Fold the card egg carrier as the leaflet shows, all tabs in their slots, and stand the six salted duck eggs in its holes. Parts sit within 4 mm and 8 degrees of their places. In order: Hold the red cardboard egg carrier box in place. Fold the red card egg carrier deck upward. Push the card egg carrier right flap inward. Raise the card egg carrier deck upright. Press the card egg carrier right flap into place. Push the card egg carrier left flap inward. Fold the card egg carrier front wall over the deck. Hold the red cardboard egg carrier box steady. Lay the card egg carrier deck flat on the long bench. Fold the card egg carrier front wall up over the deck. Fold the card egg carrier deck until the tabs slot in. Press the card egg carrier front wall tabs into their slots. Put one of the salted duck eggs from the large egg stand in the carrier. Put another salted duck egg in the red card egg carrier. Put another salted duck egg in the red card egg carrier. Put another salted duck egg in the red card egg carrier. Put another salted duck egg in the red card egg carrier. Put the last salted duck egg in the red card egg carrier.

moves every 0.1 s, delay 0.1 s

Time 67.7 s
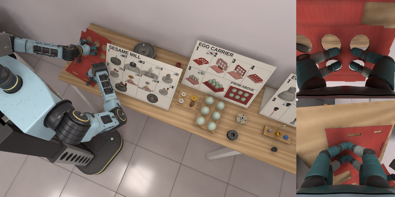C571 R415807390464591522422458546000t519499629i519508631m481507630r481498628e460745307 L412793438541561568415499552021t519518610i519481610m481482610r481517609e318733401

L495494489513500493500
L496496492509500495500
hold
L500500497
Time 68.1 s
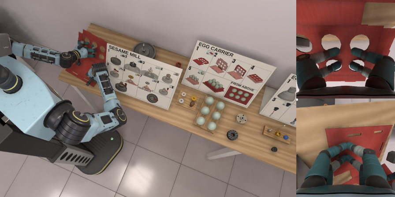C571 R415807390464591522422458546000t519499629i519508631m481507630r481498628e460745307 L411790435545550574415499552021t519518610i519481610m481482610r481517609e316735398

hold
hold
L498499495504500498500
L496497493508500496500
L495496491511500494500
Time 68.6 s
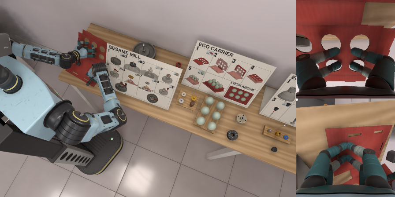C571 R415807390464591522422458546000t519499629i519508631m481507630r481498628e460745307 L411790435546547576415499552021t519518610i519481610m481482610r481517609e315735397

L495496490511500494500e498504494
L495497490511500494500
L495497491511500494500
L495498491512500494500
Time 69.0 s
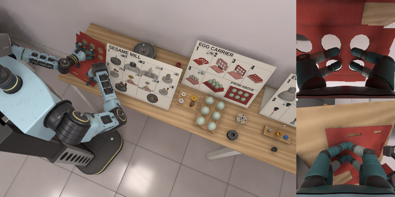C571 R415807390464591522422458546000t519499629i519508631m481507630r481498628e460746307 L409788432549535580415499552021t519518610i519481610m481482610r481517609e314736396

L495499491512500494500
L495499491512500494500
L495499490512500494500
L495499490511500494500
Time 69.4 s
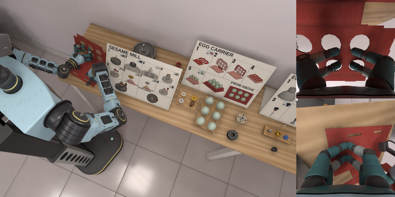C571 R415807390464591522422458546000t519499629i519508631m481507630r481498628e460746307 L407787429551517584415499552021t519518610i519481610m481482610r481517609e315739392

L495499491511500494500
L496500493508500496500
hold
hold
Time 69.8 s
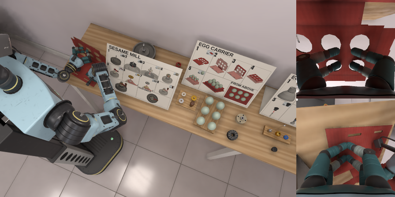C571 R415807390464591522422458546000t519499629i519508631m481507630r481498628e460746307 L406786427552504585415499552021t519518609i519481610m481482610r481517609e316740390

hold
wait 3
R499490497499500499500t500515491i500469480m500470481r500525484 Lt500491494i500513491m500513491r500487489
R497475496498500498500t500488503i500497498m500499499r500496501 Lt500490494i500516490m500515490r500485488
R496462497498500497500t500460505i500536503m500537504r500459505 Lt500490493i500516489m500516489
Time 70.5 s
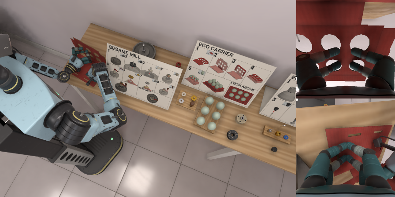C571 R415805390464591521422459547000t519498629i519508631m481506630r481496629e461745307 L406786426552503585415499552021t519518609i519481610m481482610r481517609e316740390

R497458497498500497500t500447502i500550501m500546503r500448502
R498458499498500497500t500457499i500547500m500547500r500453500
R499458501498499497500t500477496m500528496
R498459503497499497500t500492498
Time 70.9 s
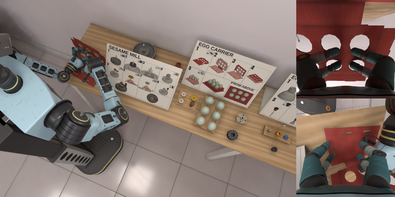C571 R414791390468593520420463548088t519446632i519551633m481549634r481450633e463743309 L406786426552503585415499552021t519518609i519481610m481482610r481517609e316740390

R497459504497500496500
R497458506497500496500r500498499
R498458507497500496500
R499459509497500496500
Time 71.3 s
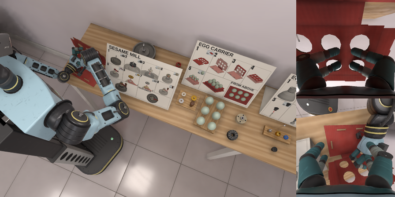C571 R413776392472595516419468549099t519442631i519557631m481558631r481443631e463739317 L406786426552503585415499552021t519518609i519481610m481482610r481517609e316740390

R500462511497500496500
R503465515496504495500
R505468520495507494500
R506472526494510494500
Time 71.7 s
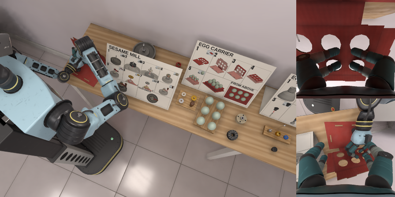C571 R414763396478597513418475552099t519442631i519557631m481558631r481442631e461733327 L406786426552503585415499552021t519518609i519481610m481482610r481517609e316740390

R507478528494510494500e488471533
R505486520496507496500e493477523
R503493509
hold
